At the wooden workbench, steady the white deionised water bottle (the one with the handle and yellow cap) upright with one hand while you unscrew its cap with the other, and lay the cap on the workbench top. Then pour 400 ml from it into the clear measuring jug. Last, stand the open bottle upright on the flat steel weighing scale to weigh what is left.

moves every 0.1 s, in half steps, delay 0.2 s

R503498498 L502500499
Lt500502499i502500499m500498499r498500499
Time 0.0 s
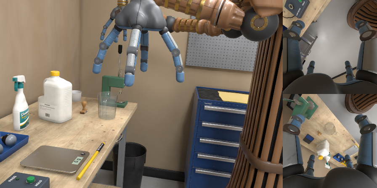C514 R469518633500600500484500401195t500390679i609500679m500609679r391500679e544491692 L496529421500600500516500599195t500610679i610500679m500390679r390500679e497464525

Lt500510494i510500495m500490495r490500495
L504498500t500519488i520500489m500480489r480500489
Lt500523483i524500485m500476485r476500485
Lt500517487i519500487m500481487r481500487
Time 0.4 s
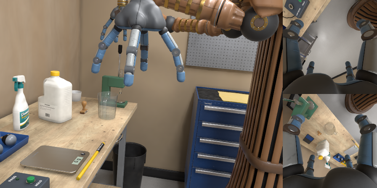C514 R469518633500600500484500401195t500390679i609500679m500609679r391500679e544491692 L496529421500600500516500599195t500620673i619500674m500381674r381500674e497464525

Lt500510491
Lt500502497
Lt500500499
Lt500496502i499500500m500501500r501500500
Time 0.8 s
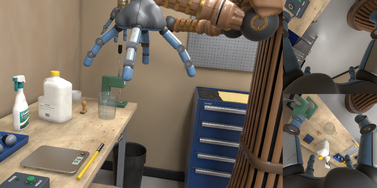C514 R469518633500600500484500401195t500390679i609500679m500609679r391500679e544491692 L496529422500600500516500599195t500637659i637500662m500363662r363500662e497464525

R501500497500504500500t500506500i494500500m500494500r506500500 L496504509503496501500t500493506i494500503m500506503r506500503
R496502493500512500500t500512500i489500500m500489500r511500500e495486496 L488510526508490502500t500495505i494500503m500506503r506500503
R490506487500522500500t500511500i489500500m500489500r511500500e493474493 L477518547515484502500i494500503m500506503r506500503
R488506484500528500500t500508500i489500500m500489500r511500500e493464493 L469526564520480502500t500498502i495500503m500505503r505500503
R483508480500532500500t500506500i489500500m500489500r511500500e491456489 L465530573521476504500t500496504i496500503m500504503r504500503
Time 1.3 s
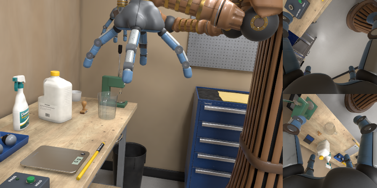C514 R468519632500600500478500403181t500400679i601500679m500601679r399500679e543488692 L494531426499600504511496599195t500631664i631500665m500368665r369500665e498464527

R483508480501534502500t500505500i489500500m500489500r511500500e490458487 L463530577524474504500t500498501i496500502m500504502r504500502
R483508480499534503500t500506500i489500500m500489500r511500500e493460488 L464530579525474503500t500490505i484500507m500516507r516500507
R483508480498536501500t500507500i489500500m500489500r511500500e491458485 L464532579525474503500t500499501i499500500m500501500r501500500
R483508480498536501500t500508500i489500500m500489500r511500500e488458481 L462532580525472506500
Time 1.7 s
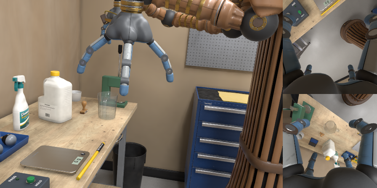C514 R464521628501600501454501411160t500408679i587500679m500587679r413500679e542479690 L485538443496598520492480598195t500628667i626500668m500374668r374500668e500464532

R482508478499534503500t500508500i489500500m500489500r511500500e485472479 L462532580525472506500i508500497m500492497r492500497
R482508478499534503500t500508500i489500500m500489500r511500500e482490478 L463532581525474503500
R482508478498534501500t500509500i489500500m500489500r511500500e478500476 L462532580525474503500
R483508480500534500500t500509500i495500500m500495500r505500500 L462532580525474506500
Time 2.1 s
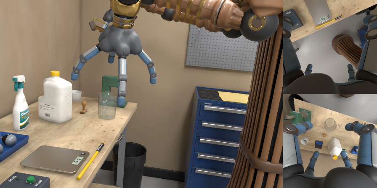C514 R459524624500600500432500427137t500418679i574500679m500574679r426500679e540472686 L477545461488593535473463589195t500627668i626500668m500374668r374500668e503464538

R483508480500534500500t500509500i496500500m500496500r504500500 L462532580525472506500e513494525
R483508480499536503500t500510500 L462532580525472506500e514492522
R484510477499536503500t500503500i492500499m500492499r508500499 L463532581525474506500e514494522
R484510477500534500500t500512498i478500496m500478496r522500496 L465532580524474504500e514496522
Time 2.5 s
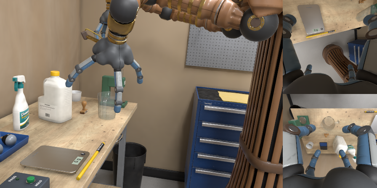C514 R454526620501600500415501448117t500429679i566500679m500566679r434500679e536472682 L467552479477585548457447573195t500627668i627500668m500373668r373500668e506462544

R483508480500534500500t500503499i498500499m500498499r502500499 L462532580524472504500e515496524
R482508478501534502500t500501500i507500501m500507501r493500501 L462534580524472504500e514498522
R482510478501534502500 L463532581525472506500e514498522
R484510477500534500500 L463532581525472506500e513500520
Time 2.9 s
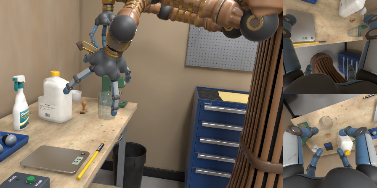C514 R450529615500600500404500472098t500438678i555500677m500555678r445500677e532472677 L458559498465575557445435552195t500627668i627500668m500373668r373500668e509461549

R484510477498536501500 L463532581524472504500e514502522
R484508477499536503500 L463532581522472505500e516512530
R483508480501534502500 L463532581522472505500e521536546
R483508480500534500500 L463534581524472504500e524544551
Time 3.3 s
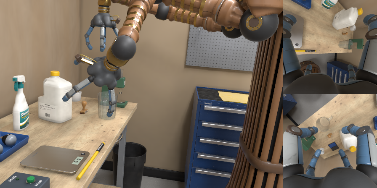C514 R446531611500600500400500500109t500436679i564500679m500564679r436500679e529473672 L449566516451563561439426527195t500627668i627500668m500373668r373500668e512461554

R482510478500534500500 L463534581524472504500e529552555
R482510478501534502500 L463532581522470505500e540558562
R484508477501534502500 L463534581522470505500e551572572
R484508477499536503500 L464534583524472504500e560584576
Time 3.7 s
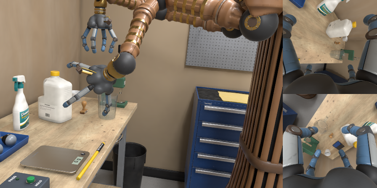C514 R441533607501600500403501526109t500436679i564500679m500564679r436500679e525474667 L440573534438551559437422501195t500627668i627500668m500373668r373500668e520471566

R482508478499536503500 L464532583523472507500e568588573
R482510478500534500500 L463534581523470507500
R484508477500534500500 L463532581522470505500
R484508477501532502500 L463530574521472504500
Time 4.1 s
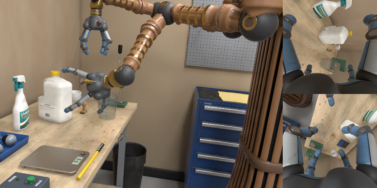C514 R436536603500600500414500551109t500436679i564500679m500564679r436500679e522475661 L431581553425540553441423475195t500627668i627500668m500373668r373500668e532485580

R485508479501528502500 L467528569519474505500
R490506483500524500500 L475524558517478504500
R493504485500520500500 L481520549513482502500e580600550
R494502487499516503500 L485514537510486501500e619646563
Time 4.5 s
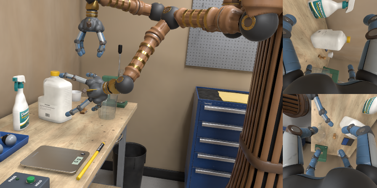C514 R432538598501600500428500570109t500436679i564500679m500564679r436500679e519476656 L423587569415530544450428452195t500627668i627500668m500373668r373500668e536487583

R498500492499512503500 L493506535508490502500e578598535
R500498496 L495500519505492504500e520532506
hold
hold
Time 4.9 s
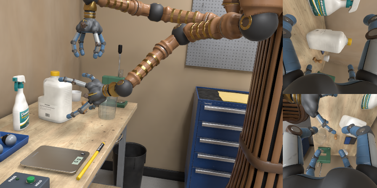C514 R431539597500600500437500577109t500436679i564500679m500564679r436500679e518476654 L420589577412527538455432442195t500627668i627500668m500373668r373500668e552505592

hold
R505498497
hold
hold
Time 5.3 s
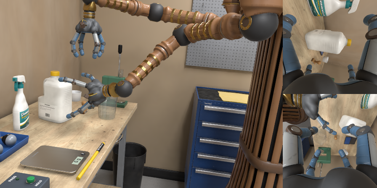C514 R430539596500600500436500577109t500436679i564500679m500564679r436500679e518477654 L419590577411526537456432442195t500627668i627500668m500373668r373500668e552505592

L503496498
R501498497 L502496496
L502496496
hold
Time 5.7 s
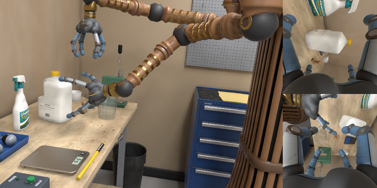C514 R431539597500600500436500577109t500436679i564500679m500564679r436500679e518477654 L419590577411526537456431442195t500627668i627500668m500373668r373500668e552505592

hold
L492506510t500496503i496500503m500504503r504500503
L478518525500502500500t500493505i493500505m500507505r507500505e498534492
L466528540e500558488
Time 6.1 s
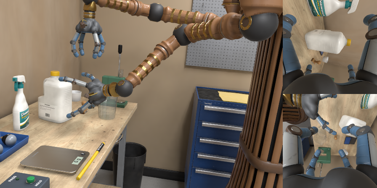C514 R431539596500600500436500577109t500436679i564500679m500564679r436500679e518477654 L419590577411526537456431442195t500627668i627500668m500373668r373500668e552505592

L458534549500502500500t500498501i495500503m500505503r505500503e488556481
L453536553500502500500t500491503i484500506m500516506r516500506e470544474
L448536549500502500500t500500499i497500501m500503501r503500501
L446532542t500495502i490500504m500510504r510500504
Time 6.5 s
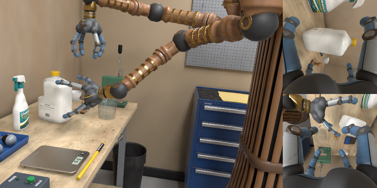C514 R431539597500600500436500577109t500436679i564500679m500564679r436500679e518477654 L410596587412526539455432443195t500620672i620500673m500381673r380500673e551516588

L450526533t500500502i504500500m500496500r496500500
L456520524t500502500i506500498m500494498r494500498
L465516519
L473510514
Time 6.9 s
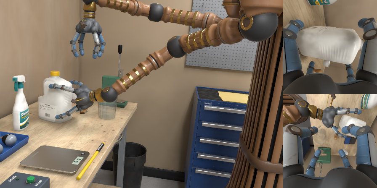C514 R430539597500600500436500577109t500436679i564500679m500564679r436500679e518477654 L398603596412526539455431443195t500616675i613500676m500387676r387500676e543522582

L484506508
L491502501
hold
hold
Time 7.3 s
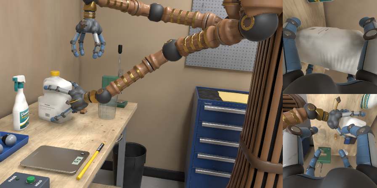C514 R430539597500600500436500577109t500436679i564500679m500564679r436500679e518477654 L393606599412526539455431443195t500619673i619500674m500381674r381500674e539525578

L503496498
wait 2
R504498495 L501498497
R506496494 L500498496
hold
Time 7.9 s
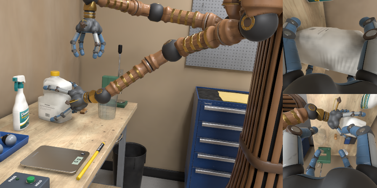C514 R431539597500600500436500577109t500436679i564500679m500564679r436500679e518477654 L393606600412526539454431443195t500619673i619500674m500381674r381500674e539525578

hold
hold
Lt500493504i494500503m500506503r506500503
hold
Li494500503m500506503r506500503
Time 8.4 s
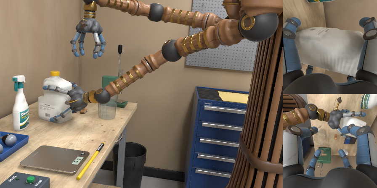C514 R431539596500600500436500577109t500436679i564500679m500564679r436500679e518477654 L392606599412526539454431443195t500618674i618500674m500382674r382500674e539525578

Lt500497502i496500503m500504503r504500503
Li496500502m500504502r504500502
Lt500498501i496500502m500505502r504500502
Lt500497501i494500501m500506501r506500501
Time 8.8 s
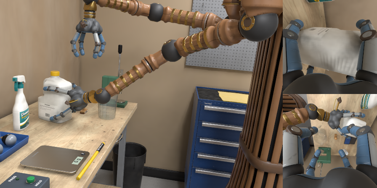C514 R431539596500600500436500577109t500436679i564500679m500564679r436500679e518477654 L392606599412526539454431443195t500612678i612500678m500388678r388500678e539525578

Lt500496500
Lt500496500i495500500m500505500r505500500
Li496500500m500504500r504500500
Lt500496501i496500500m500504500r504500500
Lt500496501i496500500m500504500r504500500
Lt500496500i496500500m500504500r504500500
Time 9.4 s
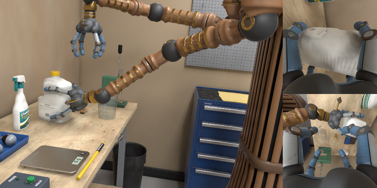C514 R431539596500600500436500577109t500436679i564500679m500564679r436500679e518477654 L392606599412526539454431443188t500606679i603500679m500398679r397500679e539525578

Lt500497500i496500500m500504500r504500500
Lt500497500i496500500m500499500r504500500
Lt500496500i496500500r504500500
Li496500500r499500500
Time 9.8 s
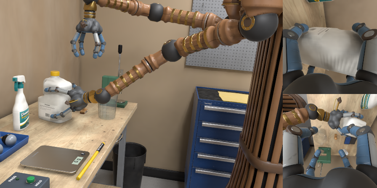C514 R431539596500600500436500577109t500436679i564500679m500564679r436500679e518477654 L392606599412526539454431443179t500600679i597500679m500401679r403500679e539525578

Lt500497500i496500500
Lt500497500i496500500
Lt500497500i496500500
Lt500497500i496500500
Li496500500
Lt500498500i496500500
Li496500500
Lt500498500i496500500
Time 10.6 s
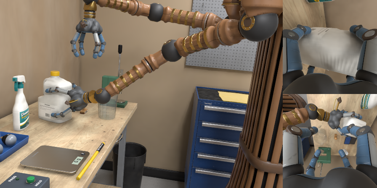C514 R431539596500600500436500577109t500436679i564500679m500564679r436500679e518477654 L392606599412526539454431443172t500592679i587500679m500399679r401500679e539525578

Li501500500
Lt500498500
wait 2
Lt500498500i493500500m500507501r507500501
R501500494500504500500e493498485 L503488498t500485501i473500500m500527504r527500503
R500502488500510500500 L503468498t500471500i456500496m500546502r546500501
R496506482500516500500 L510448494t500468498i452498493m502550499r551502498
R494510475500520500500 L528432481501502502500t500472498i455494493m506547499r548511498
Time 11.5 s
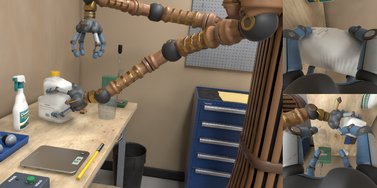C514 R430539596500600500438500579109t500436679i564500679m500564679r436500679e518476653 L392605599412526539454432443161t500586680i582503679m497405680r406497680e539523579

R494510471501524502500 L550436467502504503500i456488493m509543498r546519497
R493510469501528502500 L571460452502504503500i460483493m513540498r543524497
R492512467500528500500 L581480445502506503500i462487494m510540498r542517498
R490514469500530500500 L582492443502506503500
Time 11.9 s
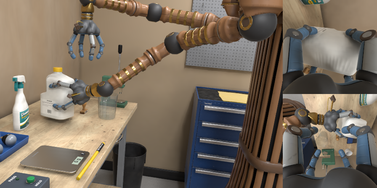C514 R428542591500600500452500588109t500436679i564500679m500564679r436500679e516477648 L400595594413527541453432444144t500579680i573512679m490415681r415484680e546513587

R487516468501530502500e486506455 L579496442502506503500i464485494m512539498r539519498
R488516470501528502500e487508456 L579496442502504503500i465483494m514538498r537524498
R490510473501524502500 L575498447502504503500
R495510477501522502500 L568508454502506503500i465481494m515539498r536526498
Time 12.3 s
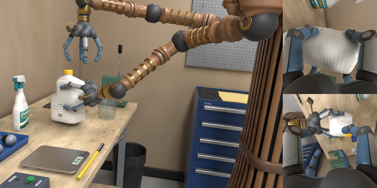C514 R425545585501600500473500596109t500436679i564500679m500564679r436500679e513479640 L418595582415527545450432446142t500578680i572514679m489416682r419480681e554513591

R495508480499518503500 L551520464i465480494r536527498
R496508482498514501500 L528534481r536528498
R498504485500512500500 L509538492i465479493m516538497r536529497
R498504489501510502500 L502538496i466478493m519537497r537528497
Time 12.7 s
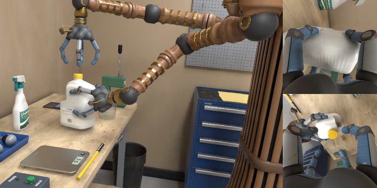C514 R423548580500600500489500599109t500436679i564500679m500564679r436500679e512481635 L431599574416527547449432447141t500578680i571514679m489417682r418481681e558519591

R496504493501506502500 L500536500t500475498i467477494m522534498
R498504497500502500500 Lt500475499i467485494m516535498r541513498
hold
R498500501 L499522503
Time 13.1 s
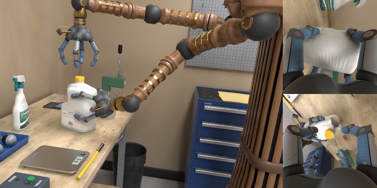C514 R422548578500600500495500600109t500436679i564500679m500564679r436500679e511481632 L431602572415522548452432445141t500583679i568515679m482421681r415489681e557523589

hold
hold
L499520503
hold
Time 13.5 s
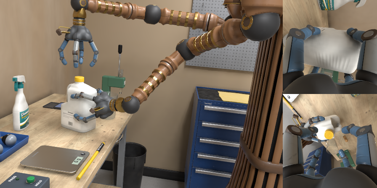C514 R422549578500600500495500600109t500436679i564500679m500564679r436500679e511482632 L431602573415522548452432445141t500583679i568517679m482422682r415489681e557524589

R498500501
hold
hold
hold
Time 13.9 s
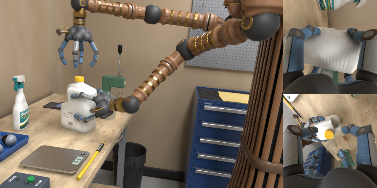C514 R422549578500600500495500600109t500436679i564500679m500564679r436500679e511482632 L431602573415522548452432445141t500583679i568517679m482422682r415489681e557523589

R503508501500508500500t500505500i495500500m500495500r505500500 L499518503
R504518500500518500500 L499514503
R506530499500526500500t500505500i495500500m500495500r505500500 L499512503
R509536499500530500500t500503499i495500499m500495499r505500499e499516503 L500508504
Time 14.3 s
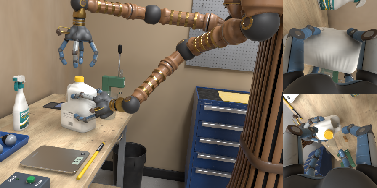C514 R422550579500600500499500600105t500438679i562500679m500562679r438500679e511483633 L431602573415522548451432445141t500583679i568517679m482422682r415489681e557523589

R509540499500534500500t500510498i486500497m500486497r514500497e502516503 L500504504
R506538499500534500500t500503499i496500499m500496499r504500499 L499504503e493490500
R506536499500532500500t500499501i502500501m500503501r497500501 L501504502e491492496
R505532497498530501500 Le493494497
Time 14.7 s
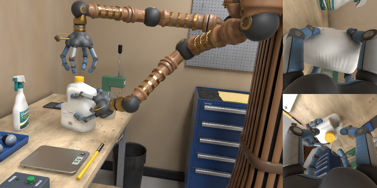C514 R423559579500600500523500597087t500446678i552500677m500552677r448500677e511486634 L431602573415523548451432445141t500583679i568516679m482422682r415488681e557522590

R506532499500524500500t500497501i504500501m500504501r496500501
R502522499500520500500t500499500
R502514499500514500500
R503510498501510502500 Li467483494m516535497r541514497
